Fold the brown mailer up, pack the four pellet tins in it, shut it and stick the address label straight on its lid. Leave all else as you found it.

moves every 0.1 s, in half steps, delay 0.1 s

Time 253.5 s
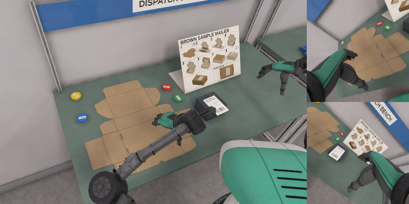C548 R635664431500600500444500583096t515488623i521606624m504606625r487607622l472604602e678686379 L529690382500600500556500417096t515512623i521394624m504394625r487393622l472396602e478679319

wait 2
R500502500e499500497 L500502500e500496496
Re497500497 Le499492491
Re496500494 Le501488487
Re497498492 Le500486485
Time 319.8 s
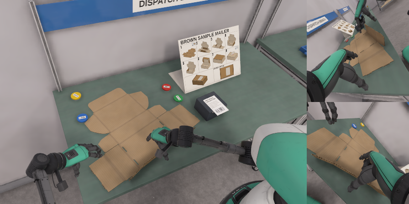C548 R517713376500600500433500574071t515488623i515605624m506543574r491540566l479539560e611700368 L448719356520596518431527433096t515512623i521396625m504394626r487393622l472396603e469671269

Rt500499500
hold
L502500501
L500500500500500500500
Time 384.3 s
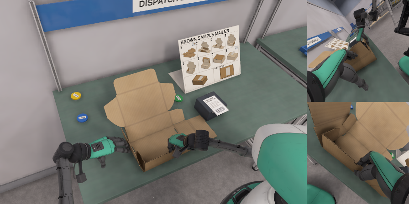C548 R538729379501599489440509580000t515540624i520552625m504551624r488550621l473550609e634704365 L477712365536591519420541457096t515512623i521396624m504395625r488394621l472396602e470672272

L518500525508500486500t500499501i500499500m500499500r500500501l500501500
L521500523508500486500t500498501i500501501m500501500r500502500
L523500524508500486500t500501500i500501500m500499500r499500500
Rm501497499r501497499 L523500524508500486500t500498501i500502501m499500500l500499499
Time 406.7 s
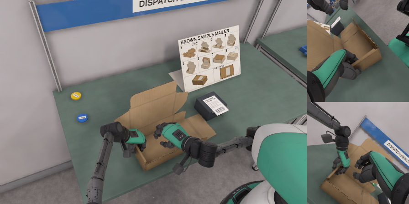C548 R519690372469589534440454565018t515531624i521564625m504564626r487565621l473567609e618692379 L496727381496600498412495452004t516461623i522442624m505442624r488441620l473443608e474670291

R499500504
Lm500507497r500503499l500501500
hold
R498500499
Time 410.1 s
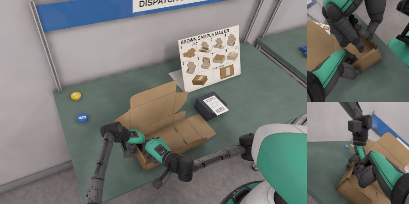C548 R506712369469589534440454565000t521544581i518547624m506543574r490540566l478539560e612697372 L497728381496600498412495453006t515462624i521442625m504442625r488442620l472444609e474670291

hold
R500502500
hold
hold
R498506499
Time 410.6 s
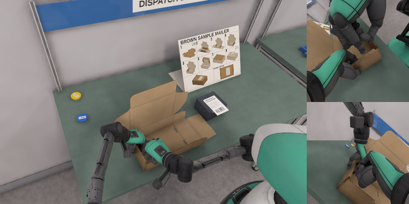C548 R506713369469589534440454565000t521544581i518547624m506543574r490540566l478539560e613697372 L497728381496600498412495453006t515462624i521442625m504442625r488442620l472444609e474670291

R498516499
R498520499
R498518499
R498516499
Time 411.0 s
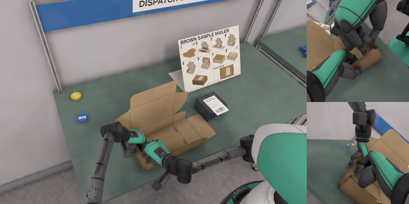C548 R505715369468588535440453565000t521544581i518547624m506543574r490540566l478539560e613698372 L496728381496600498412495453006t515462624i521441625m504442625r488442620l472444609e474670291

R497518501
Ri499501500
hold
Ri499502501
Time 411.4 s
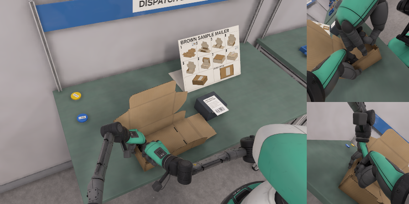C548 R505716369468588535441453565000t521544581i517547624m506543574r490540566l478539560e613698371 L496728380495600498412495452006t515462624i521442625m504442625r488442620l472444609e474670291

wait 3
Ri499500500
Ri500499500
hold
Lt502491497m500504498
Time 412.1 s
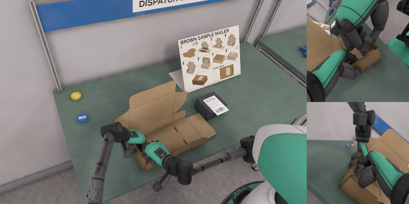C548 R505716369468588535441452565000t521544581i517548625m506543574r490540566l478539560e613698371 L496728380495600498412495452006t514462624i521442625m504442625r488442620l472444609e474670291

hold
R500512504 L498506499t503483493i499508497m500506497l501502499
R500502504 L496504499t504472487i499514494m500508496r500503499l501503499
R501494503 L496502499t504472487i499515494m501509496
R502484501 L496500499500500500500m501509496
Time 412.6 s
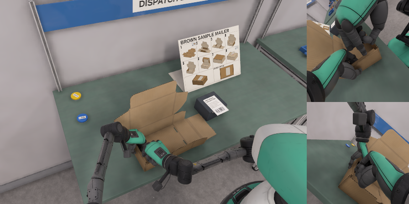C548 R506715369469589534440454565000t521544581i517548625m506543574r490540566l478539560e613698372 L496728380496600497412495453004t515461623i521442625m504442625r488443620l472445609e474670291

R507474499 L498498499
R518472499 Lr501503499
R525472497
R527472498
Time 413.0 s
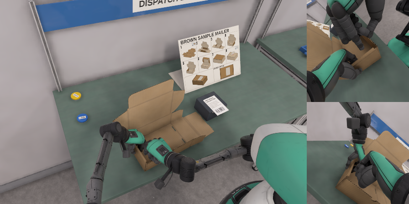C548 R509710369469589534440454565000t521544581i517548625m506543574r490540566l478539560e615697373 L496728380496600497412495453004t516461623i521442625m504442625r488443620l472446609e473670291

R522478500
R511488500
hold
R500500500
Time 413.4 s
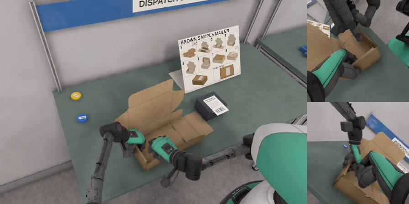C548 R511707369469589534440454565000t521544581i517548625m506543574r490540566l478539560e616697373 L496728380496600497412495453004t516461623i521442625m504443625r489444620l472446609e473670291

hold
R513500499500494500500 L496500499500502500500
R535500494497484497500e545486522 L489500496500504500500
R551498490496474494500 L481498493500506500500
R556496490496470494500 L480500492
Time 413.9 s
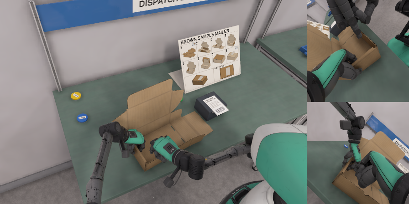C548 R516707368468589531435455561000t521544581i517548625m506543574r490540566l478539560e624695377 L494728380496600497411495454004t516461623i521441625m504443625r489444620l473446609e473669291

R558498489496470494500 L480500492501506503500
R556498490496470494500 L480500492499506502500
R556498490495470491500 L479500494500506500500t501473487i499516493l500499500
R556498490495470491500 L479500494500506500500
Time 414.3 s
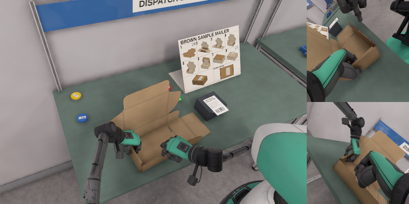C548 R527707365466592522421460546000t521544581i517548625m506543574r490540566l478539560e641689381 L490728378495600497409494458004t516461623i521441625m504443625r489444620l473447608e473669290

R555504498496470494500 L481500493
R556516512497468497500 L483500493500504500500
R558522523499468497500 L483498493500506500500
R561524526499468497500 L483498493
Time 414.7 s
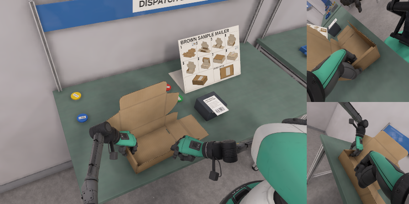C548 R539709365466593512411464529000t521544581i517548625m506543574r490540566l478539560e660676383 L486728377495600498408495461004t516460623i521441625m504443625r489444620l473446608e473669290

R560524528499466497500 L483498493499504502500
R558524528499466497500 L483500493500504500500
R554522526499468497500 L483500493500506500500
R550522526497472497500 L485500494
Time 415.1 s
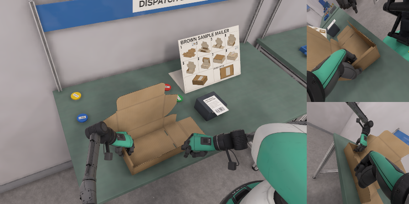C548 R551713370466594504406466507000t521544581i517548625m506543574r490540566l478539560e674661380 L483728376495600498407495464004t516460623i521441625m504443625r489444620l473446608e473669290

R543518526499476497500 L488498497500504500500
R527510517500484500500
R510504506 L498498499t500474487m500509495
hold
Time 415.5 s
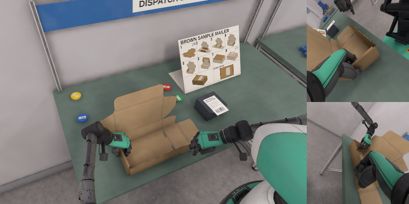C548 R559716374466594499406466493000t521544581i517548625m506543574r490540566l478539560e678654378 L481728375495600498406495466004t516461623i521441625m504443625r489444620l473446608e473668291

hold
hold
L500500500
hold
R501500498
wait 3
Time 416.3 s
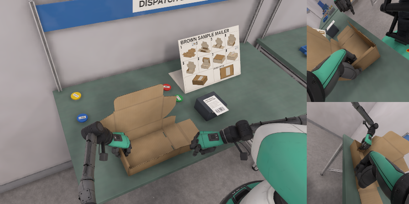C548 R559717374467594499406467493000t521544581i517548625m506543574r490540566l478539560e678654378 L481728375495600498406495466004t516460623i521441625m504443624r489444620l473446608e473668291

L500502500
L500508500
L500512500
L500516500
hold
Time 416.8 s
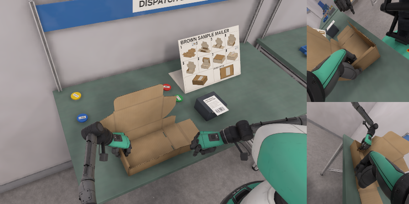C548 R559716373466594499406466493000t521544581i517548625m506543574r490540566l478539560e678654378 L481728375495600499406495466003t516461623i521442625m504443624r489445619l473446608e473669291

hold
hold
Lt499474488i499516494
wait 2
R497512523498504499500
R496524543498510499500
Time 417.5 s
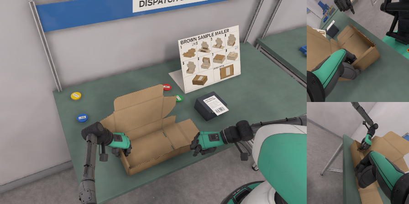C548 R559717375467594499406467494000t521544581i517548625m506543574r490540566l478539560e677655378 L481728375495600499406495466004t515461623i520442625m504443624r489445619l473446608e473669291

R496532552500512500500
R496528552500510500500
R493518551500502500500
R486506550500494500500
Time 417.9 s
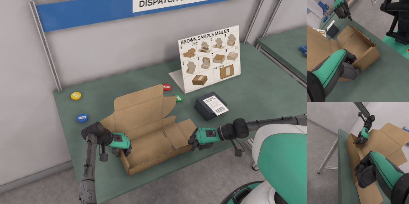C548 R558723385467594500406467500000t521544581i517548625m506543574r490540566l478539560e675657380 L481728375495600499406495466004t515461623i520442625m504443624r489445619l473446608e473669291

R479498548500490500500e474498522
R472494543500490500500
R462494535500492500500
R455496527500492500500
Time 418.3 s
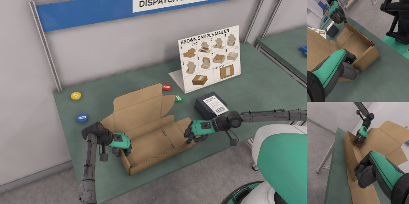C548 R553722393467594498406466494000t521544581i517546624m506543574r490540566l478539560e669658384 L481728375495600499406495466003t515461623i520441625m504444624r489445619l473446608e473669291

R451496515 Li500517493r499499501
R450496506
R452498496i499503501 L500516496
R459500490
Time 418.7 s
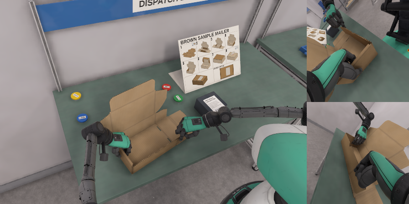C548 R543721395467594497406467491000t521544581i518545624m506543574r490540566l478539560e661661389 L481728376495600499406495466003t516461623i520441625m504445623r488444620l473446608e473669291

R465500484i499504501 Lt497474487i500519492m501506497r500501500
R471500480i499504501
R477500478
R481500477i499504501
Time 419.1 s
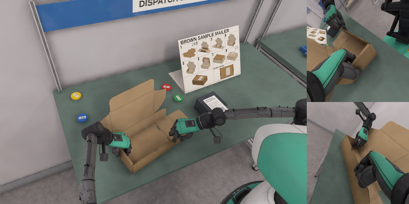C548 R537721391467594497406466491000t521544581i517547624m506543574r490540566l478539560e657662390 L481728376495600499406495466003t517461623i521440625m504445623r488445620l473446608e473669291

R489500485i499504501
Ri500501501
R498502499i500497500
Ri500499500
